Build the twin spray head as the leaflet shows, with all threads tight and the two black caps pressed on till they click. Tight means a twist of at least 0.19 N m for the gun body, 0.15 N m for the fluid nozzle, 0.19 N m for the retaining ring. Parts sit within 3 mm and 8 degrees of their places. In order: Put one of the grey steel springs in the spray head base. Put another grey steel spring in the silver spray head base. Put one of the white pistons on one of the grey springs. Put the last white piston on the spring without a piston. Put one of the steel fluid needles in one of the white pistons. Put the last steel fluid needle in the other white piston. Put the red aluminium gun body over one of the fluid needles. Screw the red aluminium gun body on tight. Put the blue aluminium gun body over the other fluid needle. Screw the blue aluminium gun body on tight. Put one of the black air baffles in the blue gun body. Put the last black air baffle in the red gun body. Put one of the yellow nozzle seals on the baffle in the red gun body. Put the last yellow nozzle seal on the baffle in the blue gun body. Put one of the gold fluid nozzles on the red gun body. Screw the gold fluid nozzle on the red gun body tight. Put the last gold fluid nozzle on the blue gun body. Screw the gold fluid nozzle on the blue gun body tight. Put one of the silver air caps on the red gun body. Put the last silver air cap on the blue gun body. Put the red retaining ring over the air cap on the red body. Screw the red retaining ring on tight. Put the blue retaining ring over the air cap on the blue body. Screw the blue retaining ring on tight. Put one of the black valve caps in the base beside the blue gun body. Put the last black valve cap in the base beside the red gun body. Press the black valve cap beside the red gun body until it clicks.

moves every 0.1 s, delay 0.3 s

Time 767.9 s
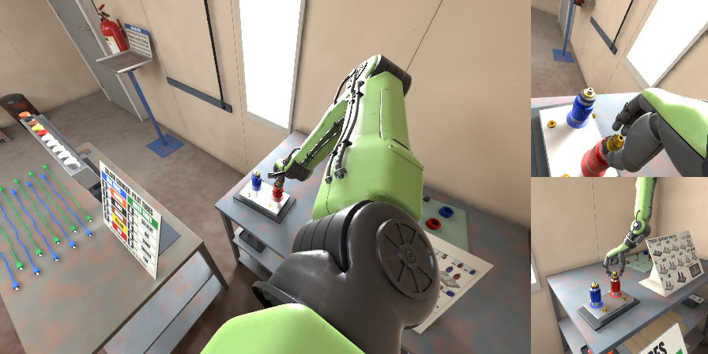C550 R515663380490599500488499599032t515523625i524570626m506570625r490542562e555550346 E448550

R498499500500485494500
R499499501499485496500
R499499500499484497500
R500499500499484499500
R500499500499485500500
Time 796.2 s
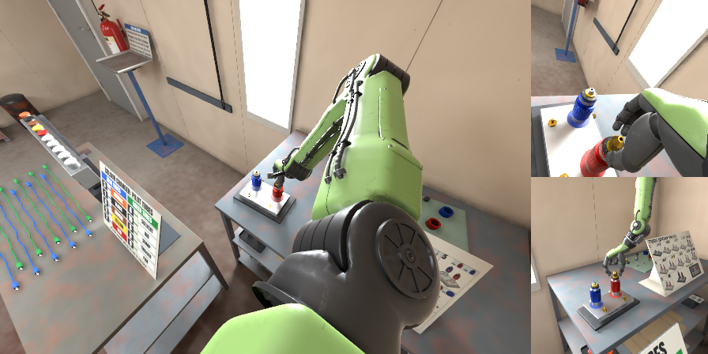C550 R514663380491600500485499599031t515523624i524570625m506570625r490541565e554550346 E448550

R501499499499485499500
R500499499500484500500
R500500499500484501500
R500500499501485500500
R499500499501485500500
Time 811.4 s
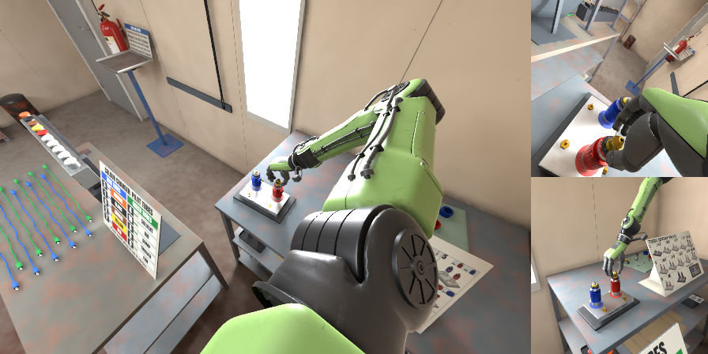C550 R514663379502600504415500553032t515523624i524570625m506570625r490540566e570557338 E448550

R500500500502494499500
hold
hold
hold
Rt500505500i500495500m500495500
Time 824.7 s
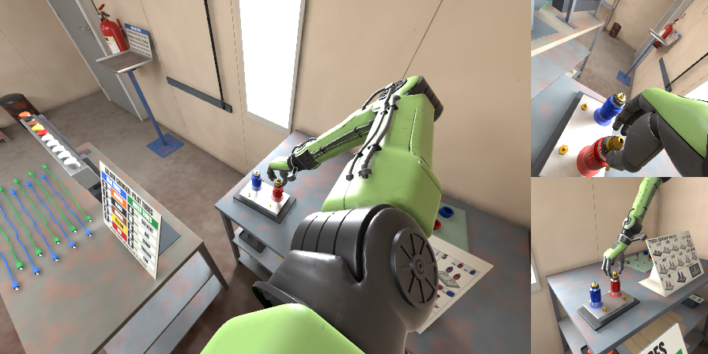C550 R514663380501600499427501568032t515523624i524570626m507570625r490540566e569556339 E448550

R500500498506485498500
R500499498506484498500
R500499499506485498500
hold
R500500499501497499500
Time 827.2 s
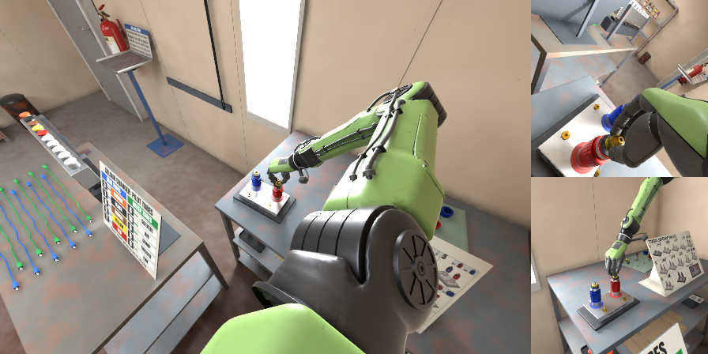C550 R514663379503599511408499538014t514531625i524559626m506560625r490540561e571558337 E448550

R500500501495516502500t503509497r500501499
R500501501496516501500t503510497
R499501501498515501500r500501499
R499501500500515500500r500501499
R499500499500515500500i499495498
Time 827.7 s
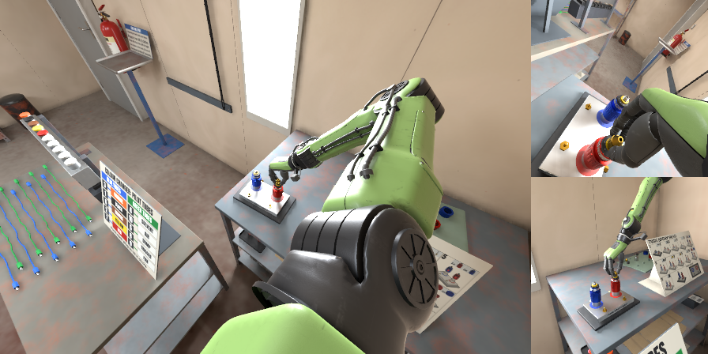C550 R514663380501600500422501562014t514530624i524559626m506560625r490541558e570557338 E448550

R500500500499516500500t503512497m500497499r500501499
R500500500499516501500
R500500500499515500500
R500500500500515499500
R499500500501515499500
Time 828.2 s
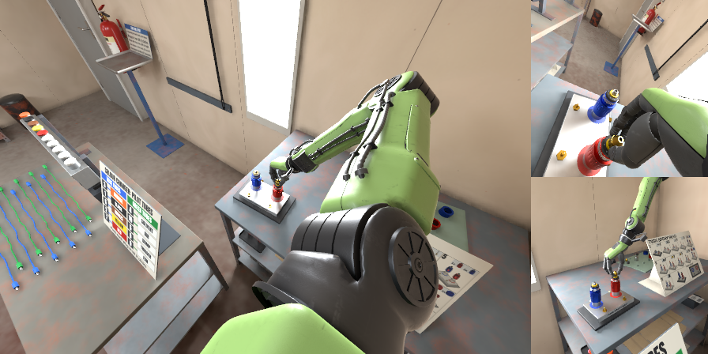C550 R514663380500600498442501581013t514530624i524558626m506560625r490543557e567555340 E448550

R499501500501516501500
R499501500501516503500
R500501500501515504500
R500500500500515506500
R501500500499514507500
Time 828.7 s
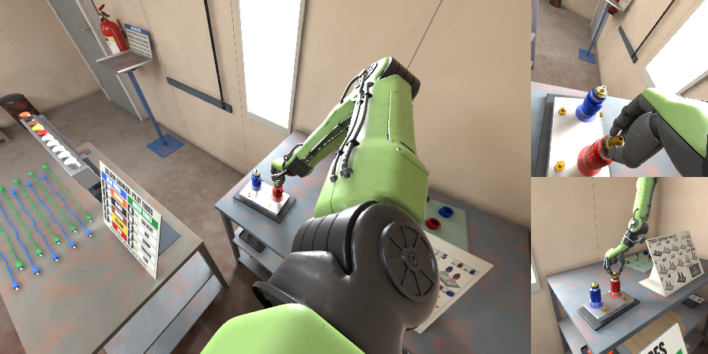C550 R514663380499600499467500594013t515531624i524558626m506560625r490543556e558551345 E448550

R501500500499509505500
Rt502508498i499496499m500497499
Rt500503500i500498500m500499500
Rt500499500i500501500m500501500
Rt500498500i500502500m500502500
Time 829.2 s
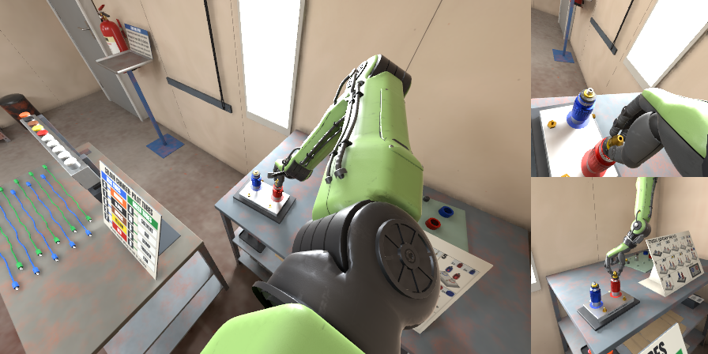C550 R514663380489599500488499599013t515531624i524558626m506560625r490543556e554550346 E448550

Rt500497500i500504500m500504500
Rt500496500i500504500m500504500
Rt501493499i500510499m500508500r500498504
Rt501496499i499508499r500499505
Rt501498500r500499505
Rr500499505
R499500500500499499500r500499505
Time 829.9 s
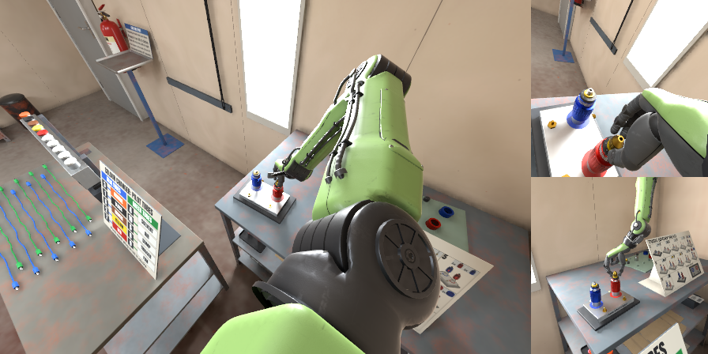C550 R514663380489599500488499599022t514526625i525563626m506565625r490543556e554550346 E448550

R499500500501494496500
R499500500501489494500
R499499500500486494500
R499500499499484495500
R499499499499484496500
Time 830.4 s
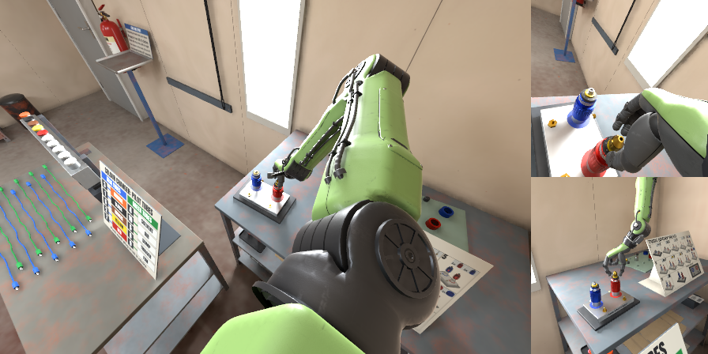C550 R514663380492600500484499599032t515523624i524570625m506570625r490540566e554550346 E448550

R499499500499484498500
R500499501499485500500
R500500500500485501500
R500500500501485500500
R500500499501484500500
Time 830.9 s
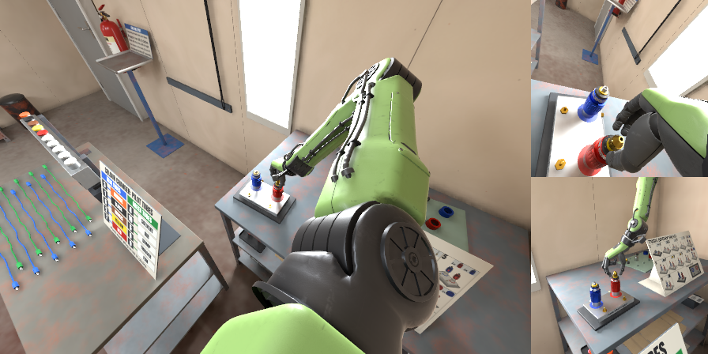C550 R514663380500600498458502591032t515523624i524570625m506570625r490540566e560551344 E448550

R500500499501484500500
R499500499500485500500
R499499500500485500500
R499499500501485500500
R500500499503485499500
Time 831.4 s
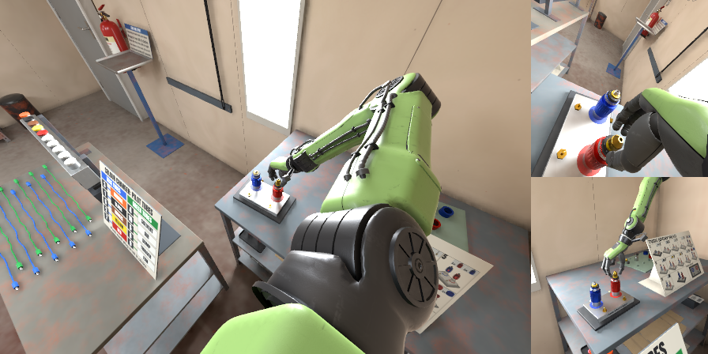C550 R514663380501600499435501576032t515523624i524570625m506570625r490540566e568556339 E448550

R500500498504485498500
R500499499505485498500
R499499499505485498500
R499500498506484498500
R500500498506485498500
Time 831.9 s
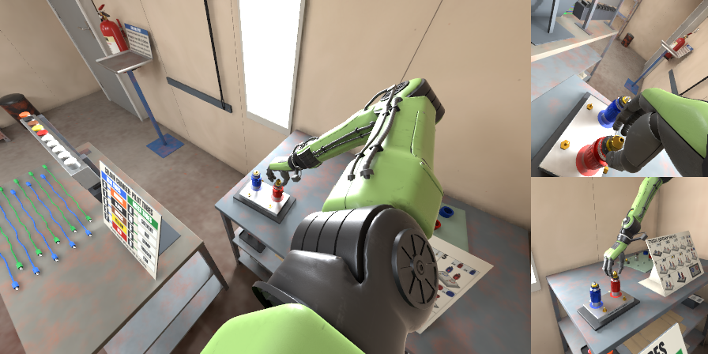C550 R514663379502600503417500555032t515523624i524570625m506570625r490540566e570557338 E448550

R501500499504491499500
hold
hold
hold
Rt500505500i500496500m500496500
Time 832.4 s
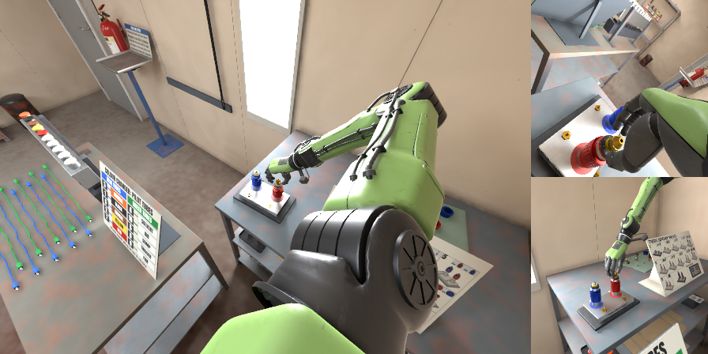C550 R514663379503599513406499533032t515523624i524570625m506570625r490540566e571559337 E448550

hold
Rt500505500i500496500m500496500
Rt500504500i500496500m500496500
Rt500504500i500496500m500496500
Rt500504500i500496500m500496500
Rt500499500i500496500m500496500
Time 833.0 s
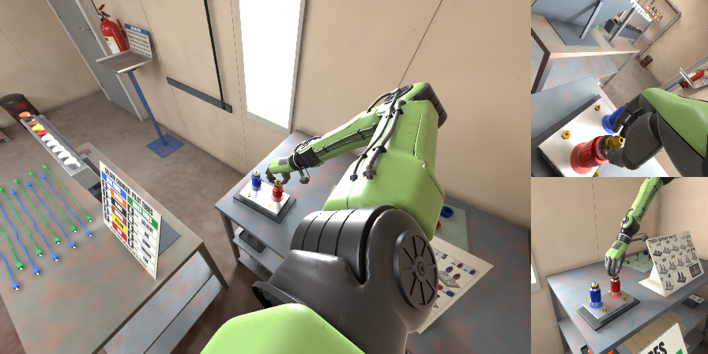C550 R514663379503599513406499533022t515528624i524566625m506566625r490540566e571559337 E448550

Ri500496500m500496500
Ri500496500m500501500
Ri500495500m500501500
Rt500504499i500500499m500499499
Rt500509498i499498499m500496499r500500498
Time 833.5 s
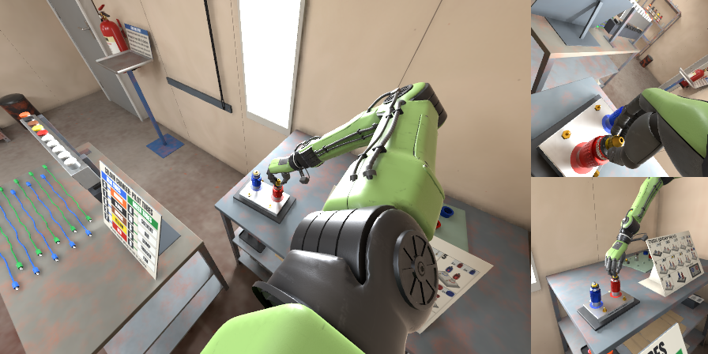C550 R514663379503599513406499533017t515528625i524560625m506561625r490540566e571559337 E448550

R500500500498503500500t500506499i499499499r500500497
R500500501496509501500r500500497
R500500501495514502500t500505499i499497499r500500497
R500500501494515502500t500506499m500496499r500500497
R500500501494516502500t501507498r500500497
R500501501495516502500i500497499r500501497
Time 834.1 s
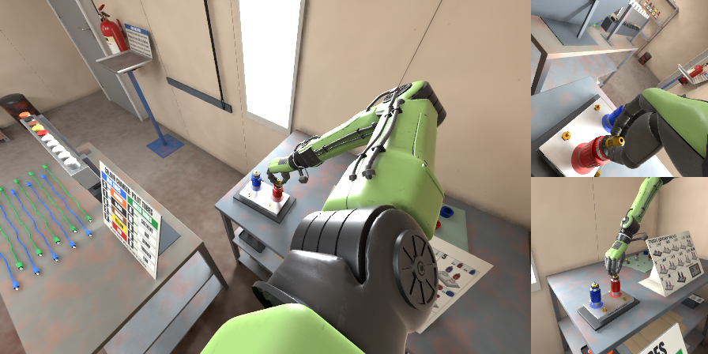C550 R514663379503599510408499538015t515530624i524559625m506561625r490540563e571558337 E448550

R500501501496515502500
R500501501497515501500
R500501500499515500500t502508498m499496498r500501499
R500500500500515500500t502507499
R500500500500516500500t503508498r500501499
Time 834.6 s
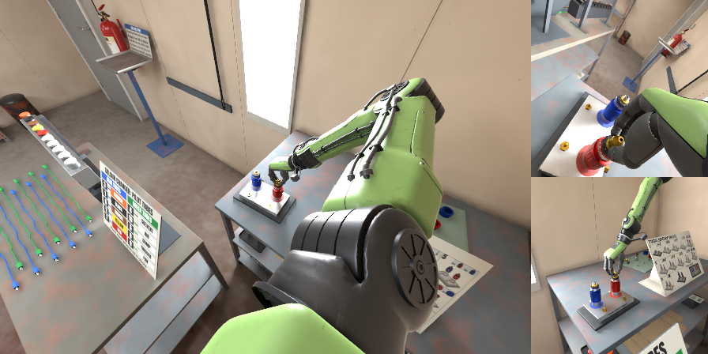C550 R514663380501600500422501562014t514530624i524558625m507560625r490541559e570557338 E448550

R500500500499516500500t503509498i499497499r500501499
R500500500499515500500t502506499
R500500500499515500500t502507498
R500500500500516499500t502508498m500496499
R500500500501516500500t502507498m500497499
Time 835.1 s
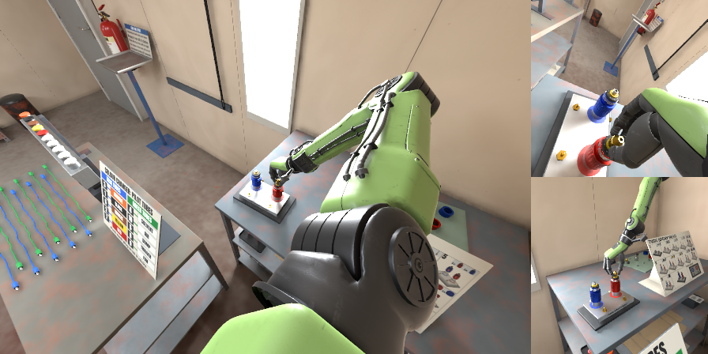C550 R514663380500600499442501581013t515531624i524558625m506559625r490543557e566555340 E448550

R500500500501515502500t502506499
R500501500501515504500
R500501500501515505500t502507499
R501501500500515506500t502508498m500496498
R501501500500512506500t502509497
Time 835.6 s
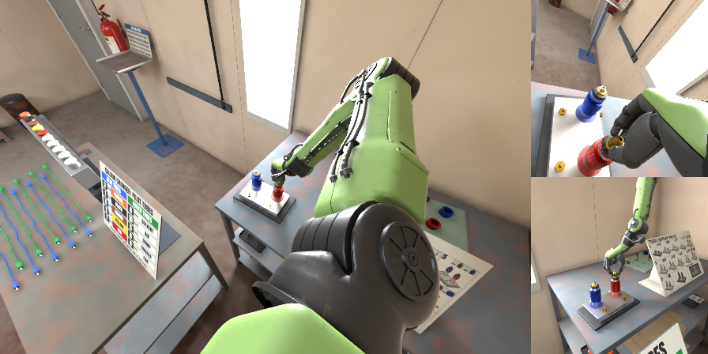C550 R514663380499600499467501594013t515531624i524559625m506559625r490543557e558551345 E448550

Rt502510497i499496499r500500499
Rt501505499i500498499m500498499
R500500500500500500500t500500501i500499500m500500501r500500501
Rt500498500i500501500m500501500r500500501
Rt500497500i500503500m500503500
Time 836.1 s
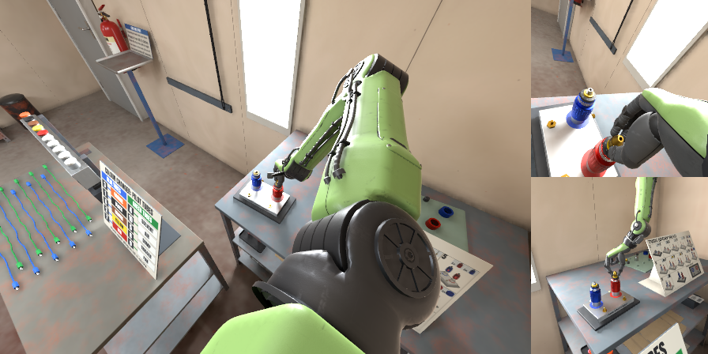C550 R514663380490599500488499599013t515531624i524559625m506559624r490543557e553550346 E448550

Rt500496500i500504500m500504500
Rt500493500i500509500m500509500r500499502
Rt500495500r500498505
Rt500498500i500506500r500499505
Rm501502501r500499505
Rr500499504
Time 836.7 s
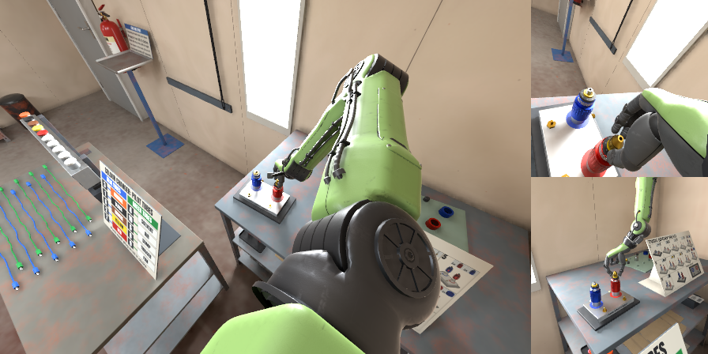C550 R514663380490599500488499599027t515524625i524566625m506567625r490542558e553550346 E448550

R499500500500497499500
R498500500500491495500
R498499500501486493500r500500501
R498499500500484494500
R500499500499484496500
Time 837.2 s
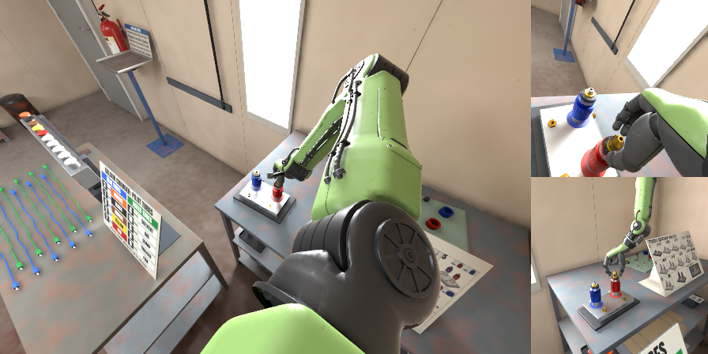C550 R514663380491600500485499599032t515523625i524570625m507570626r490540565e553550346 E448550

R501500500499485497500
R501500500499485499500
R500499499500485501500
R500500499500484501500
R500500499501484500500
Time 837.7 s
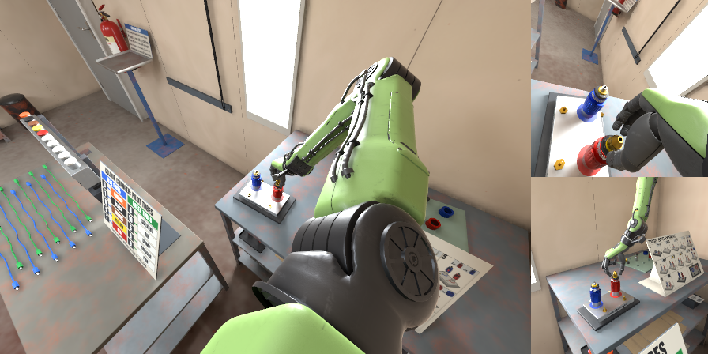C550 R514663380501600498459502591032t515523625i524570625m507570626r490540566e558551344 E448550

R499500500501485500500
R499500500501485500500
R499500500500485500500
R500500499501485500500
R500500499502485499500
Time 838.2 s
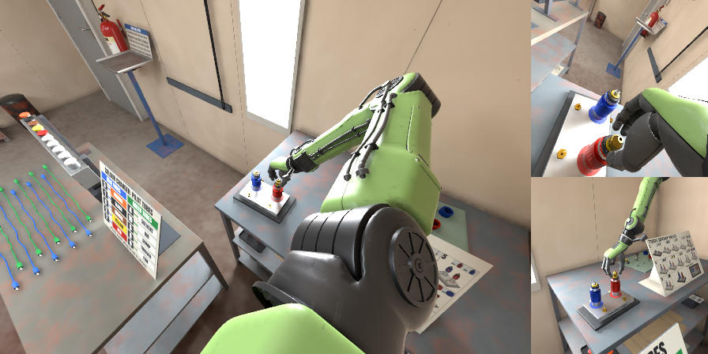C550 R514663380500600499435501576031t515523625i524570625m507570626r490540566e568556340 E448550

R500499499503485499500
R499499499504484498500
R499499499505484498500
R499499499506485498500
R500499498506485498500
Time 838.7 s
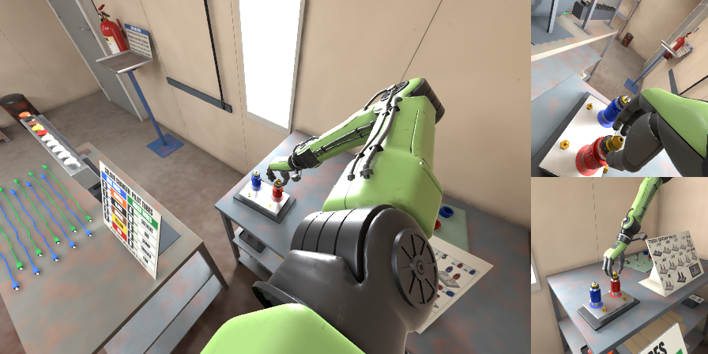C550 R514663380502600503417500555031t515523625i524570625m507570626r490540566e570557338 E448550

R501500498505488498500
hold
hold
R499500500500500500500
hold
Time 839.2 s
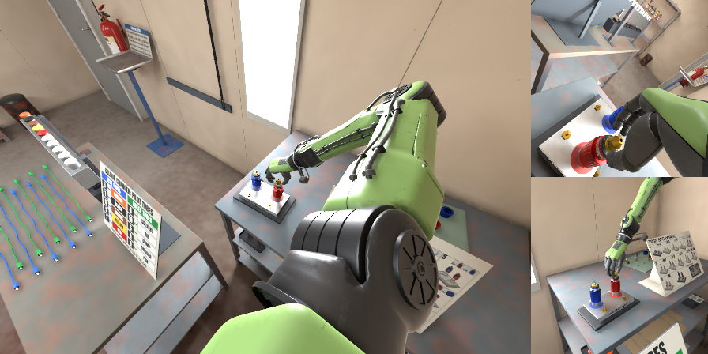C550 R514663379503599513406499533031t515523625i524570625m507570626r490540566e571558337 E448550

hold
R500502500
R500503500
hold
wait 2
Rt500506500i500496501m500494500
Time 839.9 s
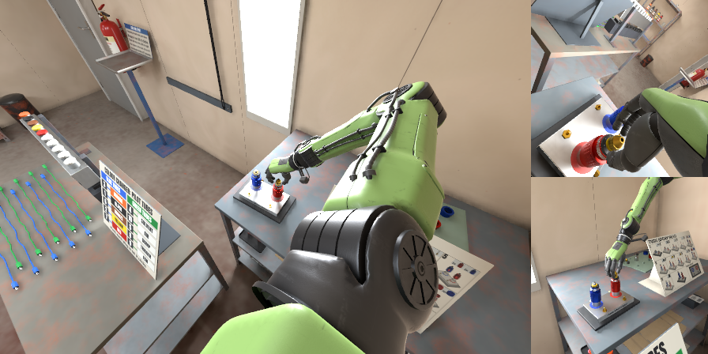C550 R514663379503599513406499533031t515523625i524570625m507570626r490540566e571558337 E448550

hold
Rt500506500i500495500m500494500
Rt500505500i500493500m500494500
Rt500505500i500493500m500494500
Rt500499500i500494500m500494500
Ri500493499m500499499
